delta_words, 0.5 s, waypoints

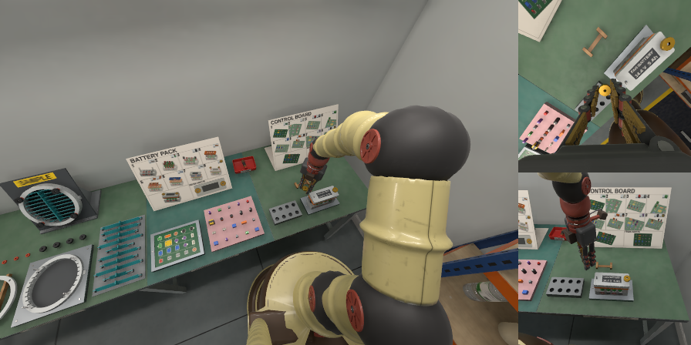R 220 782 440, 0 100 0, 88 0 -47, 23. Base. Camera 935, 0 83 56, 100 0 0

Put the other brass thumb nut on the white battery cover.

R right 36 up 9 near 18 tipaway 0 close 8 B500500500
